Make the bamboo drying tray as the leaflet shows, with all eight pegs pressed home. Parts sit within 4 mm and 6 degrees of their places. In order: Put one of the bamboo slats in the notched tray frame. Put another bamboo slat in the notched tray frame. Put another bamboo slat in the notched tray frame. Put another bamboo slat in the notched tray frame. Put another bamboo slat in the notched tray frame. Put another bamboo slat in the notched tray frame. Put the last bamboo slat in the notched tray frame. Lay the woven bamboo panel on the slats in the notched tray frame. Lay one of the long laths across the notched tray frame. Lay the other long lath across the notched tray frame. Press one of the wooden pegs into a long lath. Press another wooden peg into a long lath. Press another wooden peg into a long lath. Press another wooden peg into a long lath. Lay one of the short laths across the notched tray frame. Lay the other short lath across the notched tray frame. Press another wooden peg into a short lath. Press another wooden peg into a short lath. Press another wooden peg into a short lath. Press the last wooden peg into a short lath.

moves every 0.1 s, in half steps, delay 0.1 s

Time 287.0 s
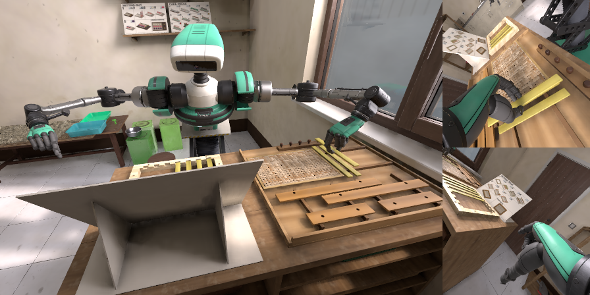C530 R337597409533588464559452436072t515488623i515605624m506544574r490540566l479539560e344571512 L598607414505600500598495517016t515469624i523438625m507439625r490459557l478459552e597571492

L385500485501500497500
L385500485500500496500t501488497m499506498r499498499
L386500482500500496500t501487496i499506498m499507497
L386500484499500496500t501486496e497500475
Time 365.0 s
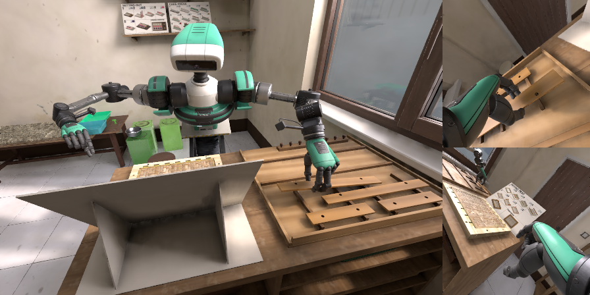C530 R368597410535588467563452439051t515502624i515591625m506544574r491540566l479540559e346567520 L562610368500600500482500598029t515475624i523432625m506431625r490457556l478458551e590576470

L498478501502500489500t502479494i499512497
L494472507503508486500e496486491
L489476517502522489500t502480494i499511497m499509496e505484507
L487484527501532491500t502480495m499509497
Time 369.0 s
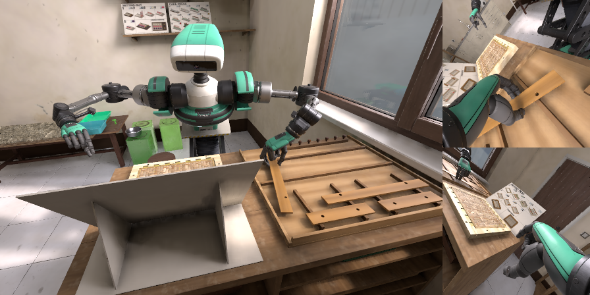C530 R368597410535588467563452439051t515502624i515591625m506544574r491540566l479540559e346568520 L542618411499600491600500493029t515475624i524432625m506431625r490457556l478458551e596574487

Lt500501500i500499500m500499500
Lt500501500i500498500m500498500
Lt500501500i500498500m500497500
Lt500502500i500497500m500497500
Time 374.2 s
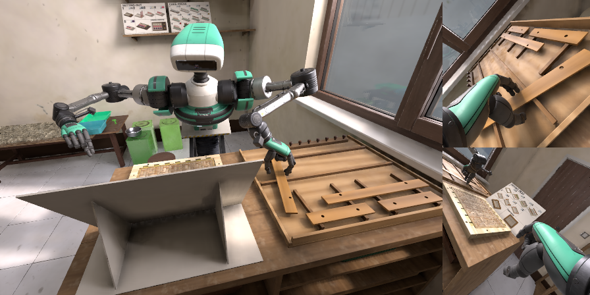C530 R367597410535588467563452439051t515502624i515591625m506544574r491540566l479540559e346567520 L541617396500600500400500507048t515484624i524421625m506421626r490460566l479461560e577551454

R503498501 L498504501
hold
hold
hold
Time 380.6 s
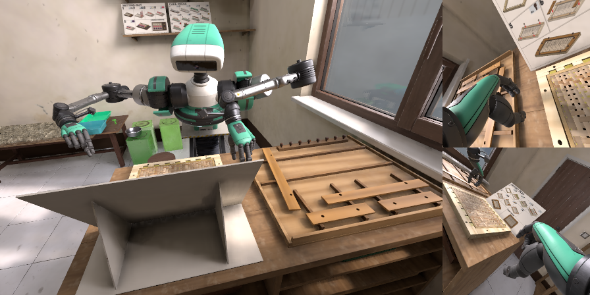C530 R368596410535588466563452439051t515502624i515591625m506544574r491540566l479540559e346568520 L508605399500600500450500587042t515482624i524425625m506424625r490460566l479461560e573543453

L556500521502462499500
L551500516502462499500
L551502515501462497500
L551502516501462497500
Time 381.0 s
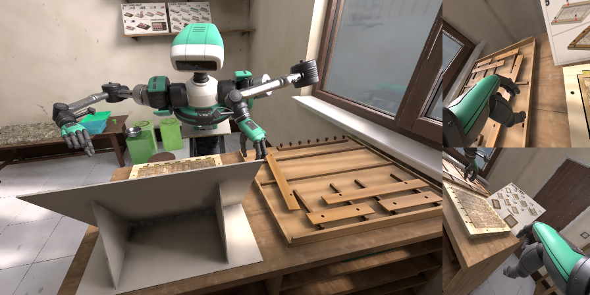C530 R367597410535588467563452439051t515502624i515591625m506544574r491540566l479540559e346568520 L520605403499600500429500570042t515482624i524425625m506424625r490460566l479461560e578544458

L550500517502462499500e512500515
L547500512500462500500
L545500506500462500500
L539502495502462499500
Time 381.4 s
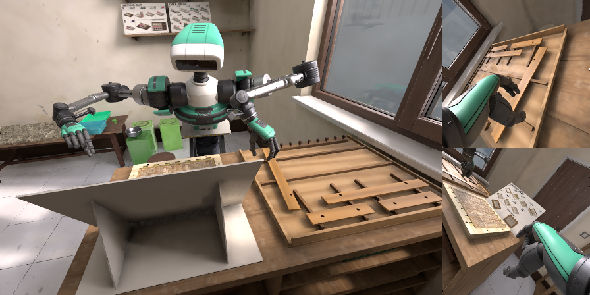C530 R367597410535588466563452439051t515502624i515591625m506544574r491540566l479540559e346567520 L530605406500600500412500548042t515482624i524425625m506424625r490460566l479461560e580545461

L534504487502462499500
L528506478499464498500e487500484
L526506473499464498500e480488482
L523506472500464500500e476480482
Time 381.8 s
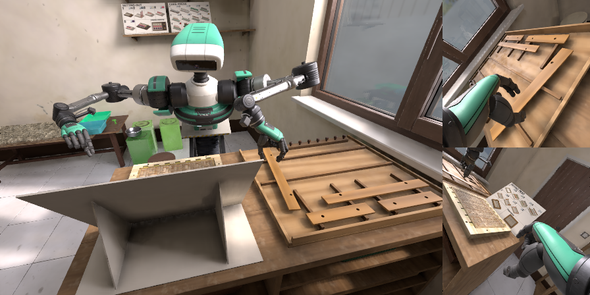C530 R368597410535588467563452439051t515502624i515591625m506544574r491540566l479540559e346567520 L537606403500600500403500522042t515482624i524425625m506424625r490460566l479461560e580546459

L522506474500466500500e480490482
L519512477500472500500e485500482
L515520483500478500500
L509524490
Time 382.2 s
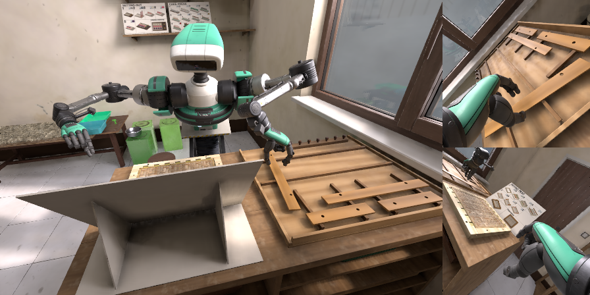C530 R367597410535588467563452439051t515502624i515591625m506544574r491540566l479540559e346568520 L541609398500600500400500499042t515482624i524425625m506424625r490460566l479461560e576544456

L505524496500496500500
L502516499
hold
L498500501
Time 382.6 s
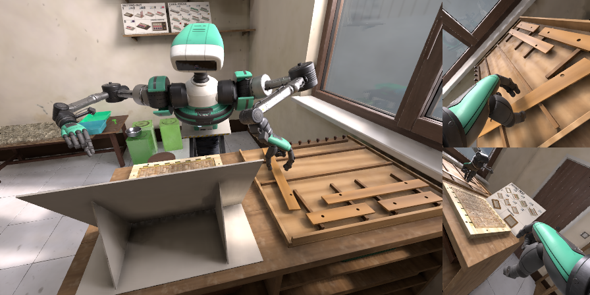C530 R367597410535588467563452439051t515502624i515591625m506544574r491540566l479540559e346568520 L542613397500600500400500496042t515482624i524425625m506424625r490460566l479461560e575546454

hold
hold
hold
L499512498
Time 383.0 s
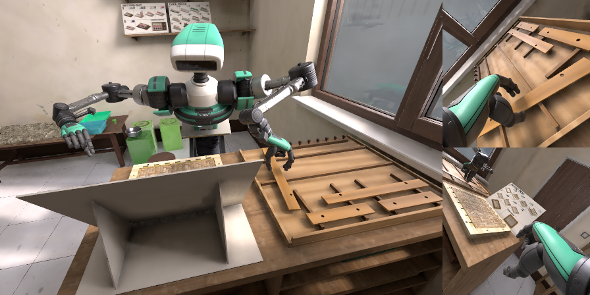C530 R367597410535588467563452439051t515502624i515591625m506544574r491540566l479540559e346568520 L542613397500600500400500496042t515482624i524425625m506424625r490460566l479461560e575546454

L499524498
L499524498
L500516500499500498500
L500508500
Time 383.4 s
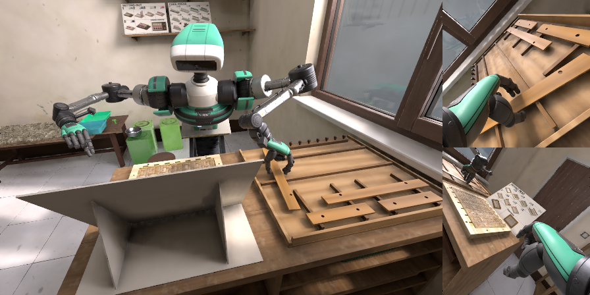C530 R368597410535588467563452439051t515502624i515591625m506544574r491540566l479540559e346568520 L542617396500600500400500496042t515482624i524425625m506424625r490460566l479461560e575547453

L500504500
hold
hold
hold
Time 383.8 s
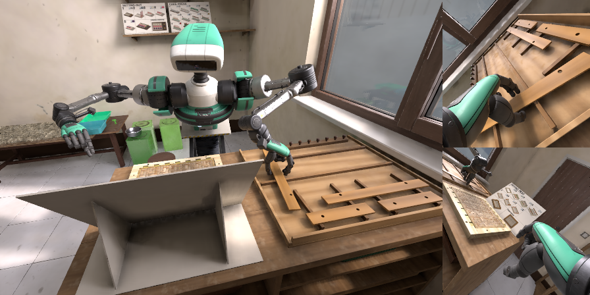C530 R367597410535588467563452439051t515502624i515591625m506544574r491540566l479540559e346568520 L542618396500600500400500496042t515482624i524425625m506424625r490460566l479461560e574548452

Lt500494500i500504500m500505500
hold
Lt500494500i500504500m500505500
Lt500496500i500504500m500505500
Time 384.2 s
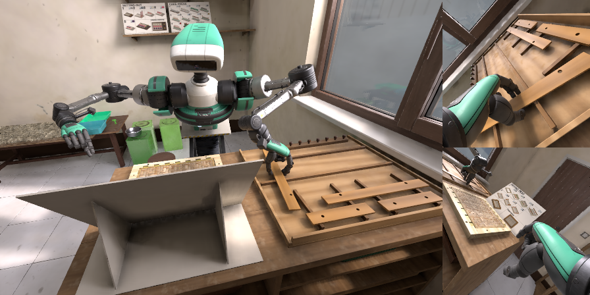C530 R367597410535588467563452439051t515502624i515591625m506544574r491540566l479540559e346568520 L542618396500600500400500496034t515477625i524428625m506429625r490460566l479461560e574548452

Lt500501500i500504500
Lt501492499i500503500m500503499r500500499
Lt502476493i499509498m500509496r500500497l500500498
Lt504464486i498514496m499514494
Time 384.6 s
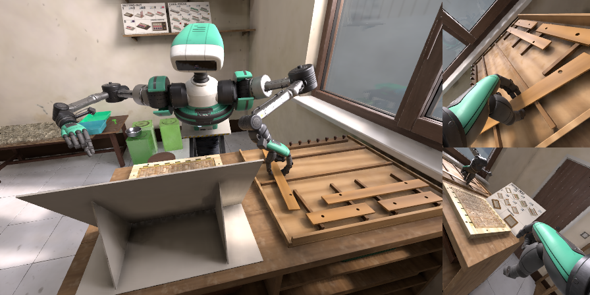C530 R367597410535588467563452439051t515502624i515591625m506544574r491540566l479540559e346568520 L542618396500600500400500496031t515476625i524431625m506431625r490460566l479461559e574548452

Lt503470489i498513496m499514495r500500497l501500497
Lt502473491i498514496r500500497
L500496500t502476492i499514496r500500497l501499497
L500494500t501478493i499512497m500512496r500500497
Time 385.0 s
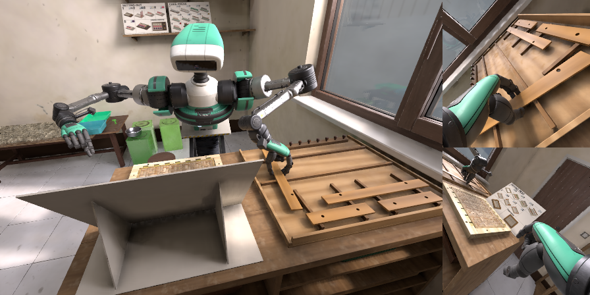C530 R367597410535588467563452439051t515502624i515591625m506544574r491540566l479540559e346568520 L542618396500600500400500496028t515474624i523430625m506430625r490460562l479461556e574548452

L498480501t501481495i499510498m500510497r500500497l500500498
L499462503t501483495i499509498m500509497r500499497l500500498
L496448506500506500500t501485496i499508498m500508497l500500498e503478514
L489444517500518500500t501486496i500507498r500499498l500499498e506472521
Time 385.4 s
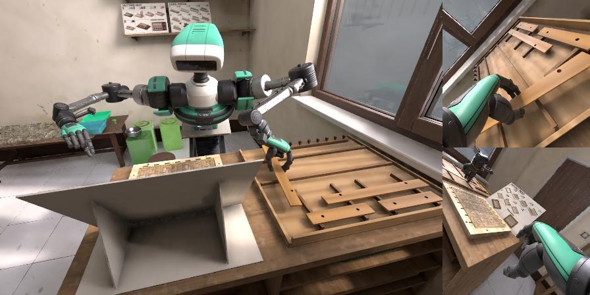C530 R368597410535588467563452439051t515502624i515591625m506544574r491540566l479540559e346568520 L542612396500600500400500496029t515474624i523430625m506430625r490460558l479460553e575546453

L480450527500530500500t501485496r500499498
L476468531500536500500t501482495i499508498m499509497l500499499
L476484531500538500500t501478494i499510498m499511497r499499499l500499499
L476492531500540500500t502477493i499511497r499498499
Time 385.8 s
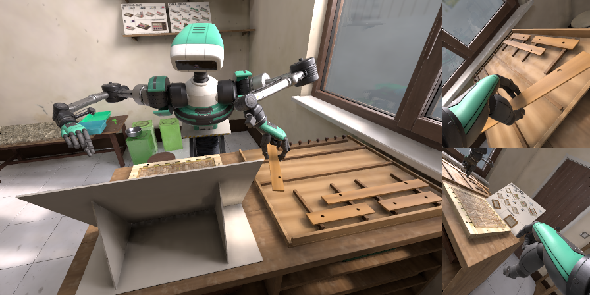C530 R367597410535588466563452439051t515502624i515591625m506544574r491540566l479540559e346567520 L538604402500600500402500518029t515475624i524431625m506431625r490459556l478459551e577542458

L471492524503540501500m500511496
L465494516503538501500t502478494
L459496505500538500500e497488503
L453498495500540500500t502479494i498510498e490486495
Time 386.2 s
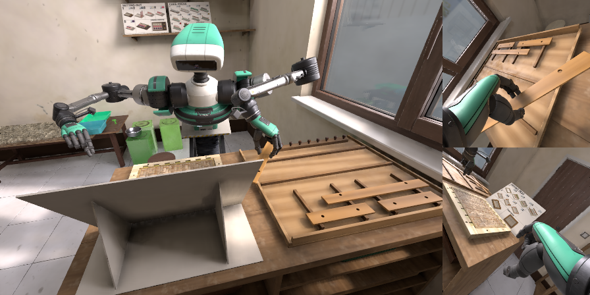C530 R368597410535588467563452439051t515502624i515591625m506544574r491540566l479540559e346567520 L531603406500600500411500545029t515475624i524431625m506431625r490457556l478458551e580542462

L448498488500540500500e487492488
L449500484500538500500t502480494i499509498m499510497
L449500484500538500500t502481495m499509497
L449498484499540503500i499508498
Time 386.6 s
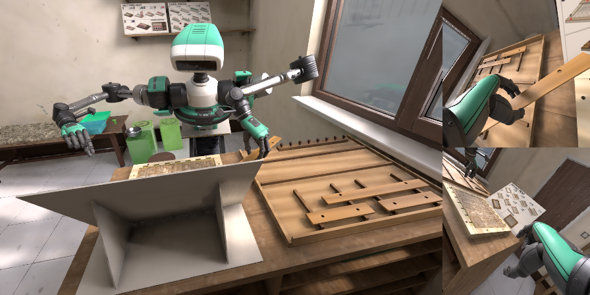C530 R367597410535588467563452439051t515502624i515591625m506544574r491540566l479540559e346568520 L520603403501600500427500569029t515475624i524431625m506431625r490457556l478458551e577540460

L445498481499540503500t501482495m500509497
L442498478501538502500e477492481
L432500469503536501500
L419502457505530502500
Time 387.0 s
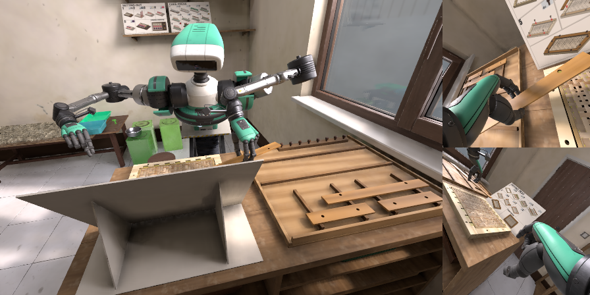C530 R368597410535588466563452439051t515502624i515591625m506544574r491540566l479540559e346568520 L508602399500600501450499586029t515475624i524431625m506431625r490457556l478458551e574539456

L409504448506524504500
L406504442509518505500e425502446
L408506441509514505500e422506449
L408506441508514503500e419512452
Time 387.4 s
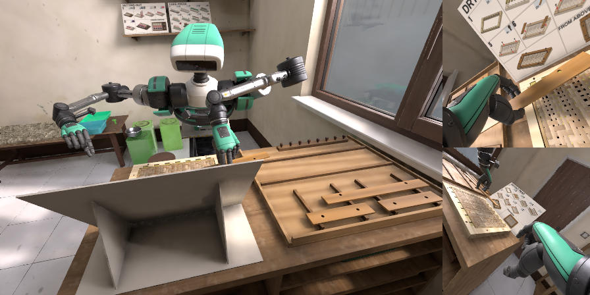C530 R368597410535588467563452439051t515502624i515591625m506544574r491540566l479540559e346568520 L489604388499600507465493593029t515475624i524431625m506431625r490457556l478458551e561539445

L408506441508514503500e412514457
L408506441509512505500
L410508441509512505500
L413506442506512504500
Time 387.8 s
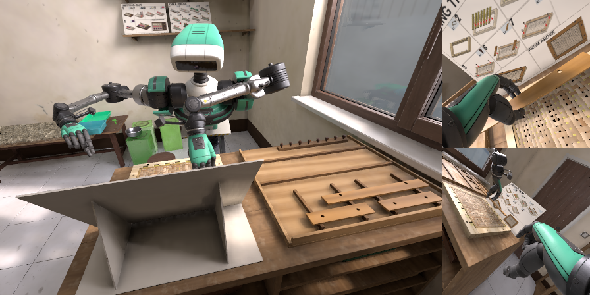C530 R367597410535588467563452439051t515502624i515591625m506544574r491540566l479540559e346568520 L470605376498599514475486596029t515475624i524431625m506431625r490457556l478458551e542543436

L425514452506510504500
L442528462503508503500
L465536475501504502500e455524494
L485534489
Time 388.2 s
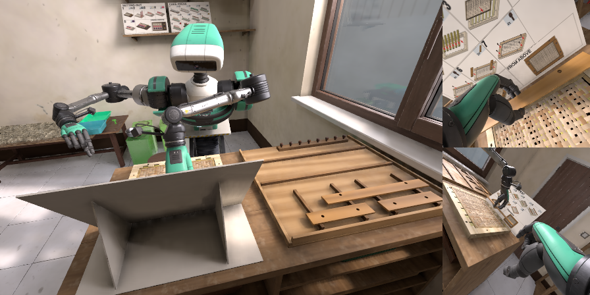C530 R367597410535588466563452439051t515502624i515591625m506544574r491540566l479540559e346568520 L455609366497598519483481597029t515475624i524431625m506431625r490457556l478458551e524550431

L499522498
L503512501
hold
hold
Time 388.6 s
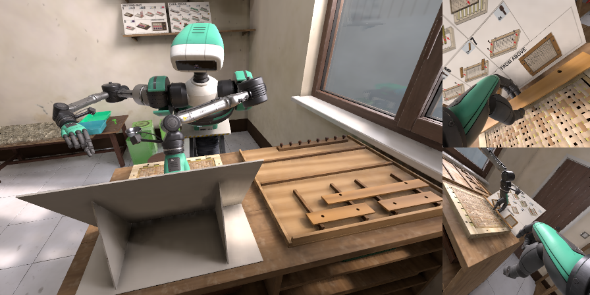C530 R368597410535588467563452439051t515502624i515591625m506544574r491540566l479540559e346567520 L455614366497598519483481597029t515475624i524431625m506431625r490457556l478458551e522552430

hold
hold
L498504501500502500500
L494508502
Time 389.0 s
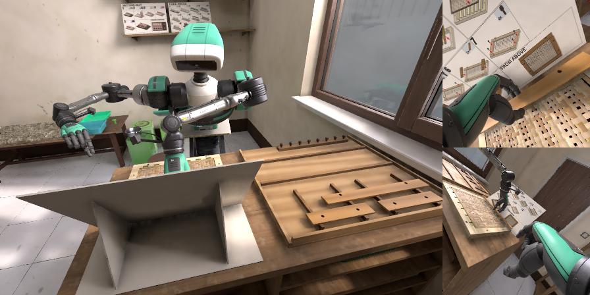C530 R367597410535588467563452439051t515502624i515591625m506544574r491540566l479540559e346567520 L455614366497598519483481597029t515475624i524431625m506431625r490457556l478458551e522552430

L494510500500502500500
L497508499
L500506500
hold
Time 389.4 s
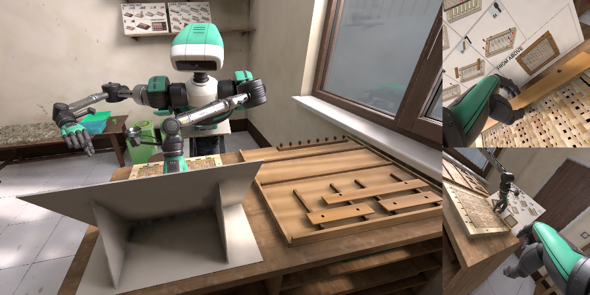C530 R367597410535588467563452439051t515502624i515591625m506544574r491540566l479540559e346567520 L454616366497598519484481597029t515475624i524431625m506431625r490457556l478458551e521554430

hold
Lt501487497i499506499m500507498
Lt500495499i500502499m500502499
Lt500501500i500499500m500499500
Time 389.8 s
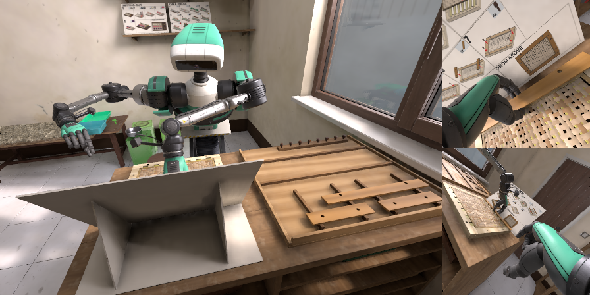C530 R367597410535588467563452439051t515502624i515591625m506544574r491540566l479540559e346567520 L454616366497598519484481597029t515475624i523431625m506431625r490457556l478458551e521554430

Lt500501500i500499500m500499500
Lt500502500i500498500m500498500
Lt500502500i500498500m500498500
Lt500503500i500497500m500497500
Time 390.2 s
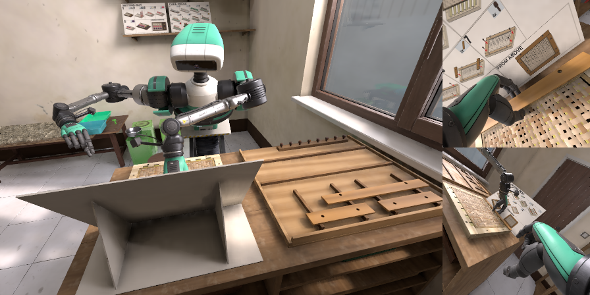C530 R367597410535588467563452439051t515502624i515591625m506544574r491540566l479540559e346567520 L454616366497598519484481597034t515477625i524429625m506428625r490457556l478458551e521554430

Lt500503500i500498500m500498500r500502502l500501502
Lr500501504l500501503
Lr501503505l501503504
Lr500501506l501501505
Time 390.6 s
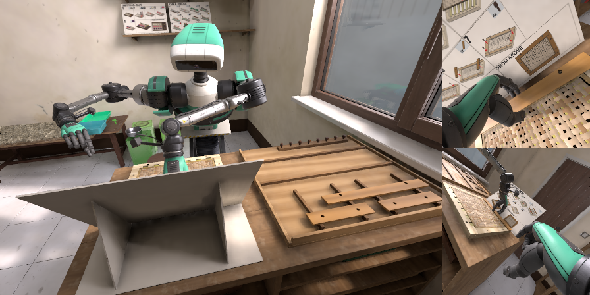C530 R367597410535588467563452439051t515502624i515591625m506544574r491540566l479540559e346567520 L454616366497598519484481597039t515480625i524426625m507426625r490459559l478460553e521554430

Lr500500504
Lr500499503l500500503
L500494500r500500502
L500486500r500500502l500500502
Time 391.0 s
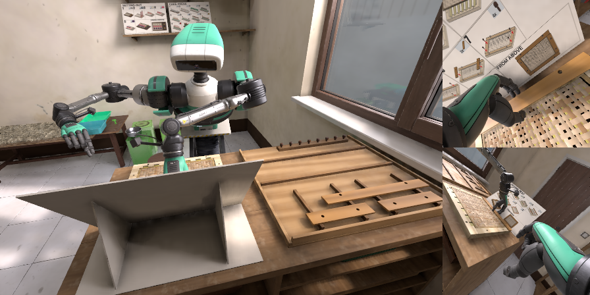C530 R367597410535588467563452439051t515502624i515591625m506544574r491540566l479540559e346567520 L454616366497598519484481597039t515480625i524426625m507426625r490459564l478461558e521554430

L500474500
L501470502r500500501
L501478502
hold
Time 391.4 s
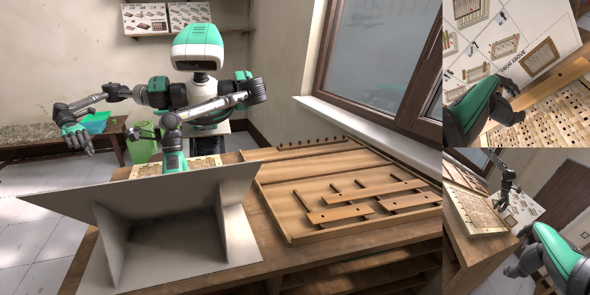C530 R367597410535588467563452439051t515502624i515591625m506544574r491540566l479540559e346567520 L454611366497598519484481597039t515480625i524426625m507426625r490459566l478461559e521552430

hold
hold
L505480502498500501500
L516464507
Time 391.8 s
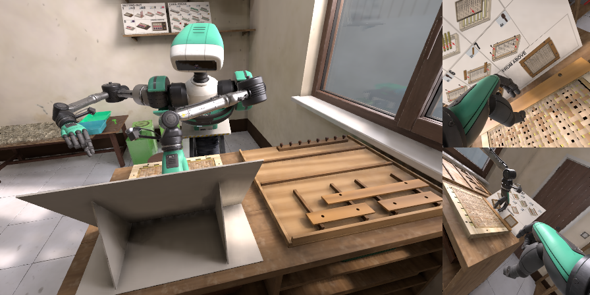C530 R367597410535588467563452439051t515502624i515591625m506544574r491540566l479540559e346567520 L454611366497598519484481597039t515480625i524426625m507426625r490459566l478461559e521552431

L545464521496500500500e552468507
L574480536495500498500e588464517
L596490542493498498500e611470525
L602494546491498499500e613478531
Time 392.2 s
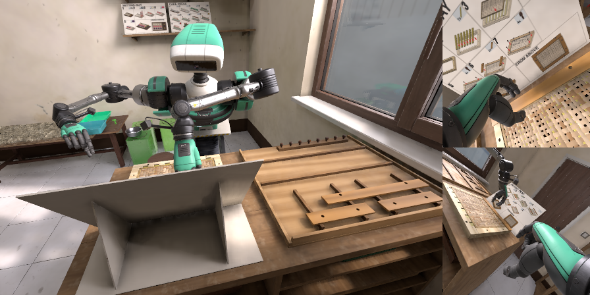C530 R367597410535588467563452439051t515502624i515591625m506544574r491540566l479540559e346568520 L465604371498599515484485598039t515480625i524426625m507426625r490459566l478461559e532546432

L604500547493500498500e608484539
L604500547493500498500
L605498545492500497500
L606500547492498497500
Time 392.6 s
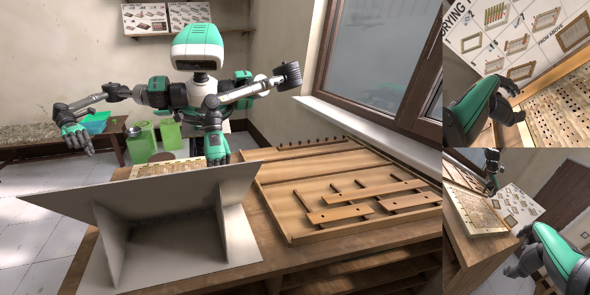C530 R367597410535588467563452439051t515502624i515591625m506544574r491540566l479540559e346567520 L486604380498600507483492598039t515480625i524426625m507426625r490459566l478461559e555542441

L606500547493498498500e594506571
L607500544493500498500e586508578
L609500532495500498500
L612500516497500497500
